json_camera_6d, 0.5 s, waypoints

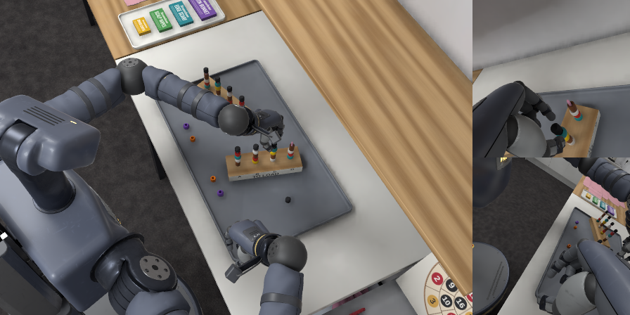R -3 215 1162, -18 56 81, -48 -77 43, 13, tips 15 27 124, 15 67 125, 6 43 74, -10 40 66, -22 39 60. L 102 -41 1404, 18 59 79, -59 70 -39, 14, tips 15 -26 124, 15 -67 126, 7 -44 67, -10 -40 59, -22 -40 53. Camera 1301, -1 -52 -85
{"right": {"position": [-0.003, 0.215, 1.162], "rotation": [-0.861, 0.307, -0.406, -0.477, -0.766, 0.432], "gripper": 0.013, "thumb": [0.015, 0.027, 0.124], "index": [0.015, 0.067, 0.125], "middle": [0.006, 0.043, 0.074], "ring": [-0.010, 0.040, 0.066], "little": [-0.022, 0.039, 0.060]}, "left": {"position": [0.102, -0.041, 1.404], "rotation": [0.786, 0.398, -0.473, -0.592, 0.704, -0.391], "gripper": 0.014, "thumb": [0.015, -0.026, 0.124], "index": [0.015, -0.067, 0.126], "middle": [0.007, -0.044, 0.067], "ring": [-0.010, -0.040, 0.059], "little": [-0.022, -0.040, 0.053]}}

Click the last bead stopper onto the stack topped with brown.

{"right": {"position": [-0.003, 0.215, 1.162], "rotation": [-0.860, 0.309, -0.407, -0.479, -0.766, 0.429], "gripper": 0.013, "thumb": [0.015, 0.027, 0.124], "index": [0.015, 0.067, 0.125], "middle": [0.006, 0.044, 0.075], "ring": [-0.010, 0.040, 0.066], "little": [-0.021, 0.039, 0.060]}, "left": {"position": [0.109, -0.033, 1.372], "rotation": [0.776, 0.409, -0.481, -0.606, 0.695, -0.386], "gripper": 0.014, "thumb": [0.015, -0.026, 0.124], "index": [0.015, -0.067, 0.126], "middle": [0.007, -0.043, 0.073], "ring": [-0.010, -0.041, 0.063], "little": [-0.021, -0.039, 0.059]}}
